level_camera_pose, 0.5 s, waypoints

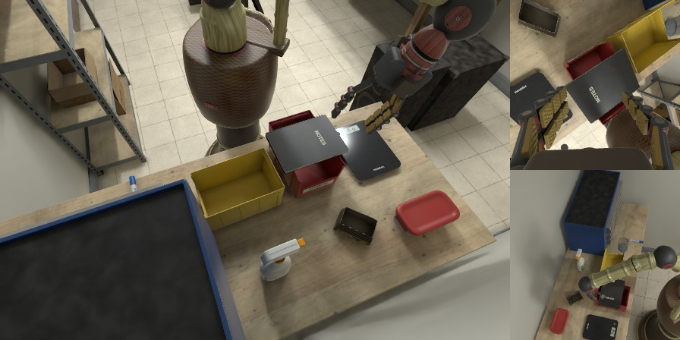R 239 520 446, -35 94 1, -93 -35 10, 89. Camera 807, -1 87 50, 100 1 0
R560630362465594501407465510089

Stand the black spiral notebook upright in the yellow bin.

R576649373437578499424438481073
